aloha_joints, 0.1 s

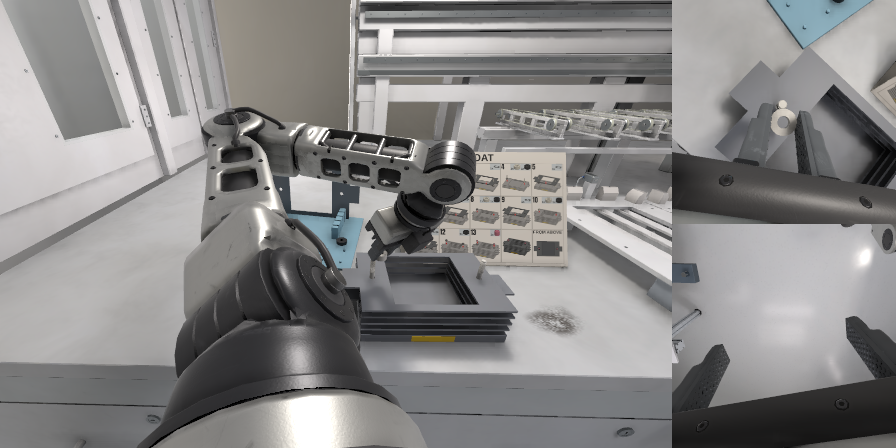R joints 95 19 68 110 78 108 49, 160 -554 1023, 0 0 -100, 0 100 0, 110. L joints 41 106 -37 133 81 -110 -44, 238 478 981, -15 50 -85, 96 29 1, 23. Torso joints 358. Base. Head 77 28. Camera 61 89 1259, 20 86 -47, 97 -23 0
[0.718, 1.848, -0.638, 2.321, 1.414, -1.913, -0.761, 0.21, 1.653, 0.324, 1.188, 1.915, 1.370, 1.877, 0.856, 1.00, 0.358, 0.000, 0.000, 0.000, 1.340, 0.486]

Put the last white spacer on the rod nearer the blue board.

[0.695, 1.824, -0.620, 2.320, 1.416, -1.928, -0.731, 0.00, 1.650, 0.324, 1.192, 1.918, 1.372, 1.875, 0.855, 1.00, 0.359, 0.000, 0.000, 0.000, 1.338, 0.486]
